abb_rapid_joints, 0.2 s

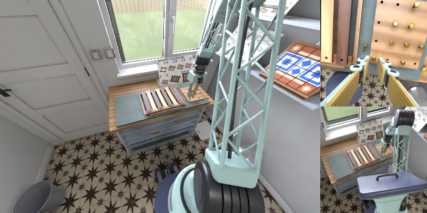R joints 27 39 112 1 29 -29, 665 -320 94, 0 1 -100, 0 -100 -1, 25. Torso joints 160. Camera 55 185 749, 64 -21 -74, -32 -95 0
MoveAbsJ [27.1,39.3,111.8,1.4,29.2,-28.5], vmax, fine, tool0;
g_MoveTo 24.6;
Set_torso [159.8];

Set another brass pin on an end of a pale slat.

MoveAbsJ [26.7,39.3,111.8,0.2,29.2,-27.2], vmax, fine, tool0;
